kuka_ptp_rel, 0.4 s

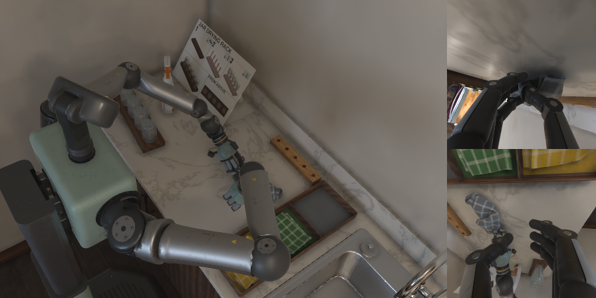R joints 120 56 -120 125 -55 7 -22, 488 -177 1074, 19 32 -93, -98 0 -20, 28, tips 0 -24 145, 23 22 147, 0 22 146, -23 22 147. L joints 77 31 -101 83 -28 9 -10, 633 -23 941, 21 -70 -68, 90 41 -14, 0, tips 0 5 146, 23 2 145, 0 -11 149, -23 2 145. Torso joints 809. Base. Camera -126 -766 2320, 42 49 -76, 81 -59 8

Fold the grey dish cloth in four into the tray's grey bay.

R: PTP_REL {A1 -1.21, A2 4.41, A3 0.48, A4 -0.63, A5 2.95, A6 3.60, A7 -3.52}
R: GRIP(28.3)
L: PTP_REL {A1 8.62, A2 -2.57, A3 -1.32, A4 2.00, A5 -11.39, A6 -0.13, A7 1.69}
L: SET_thumb({thumb_x 0.0, thumb_y 4.1, thumb_z 2.0})
L: SET_index({index_x 0.0, index_y -1.8, index_z 0.9})
L: SET_middle({middle_x 0.0, middle_y -1.2, middle_z 0.0})
L: SET_ring({ring_x 0.0, ring_y -1.3, ring_z 1.1})
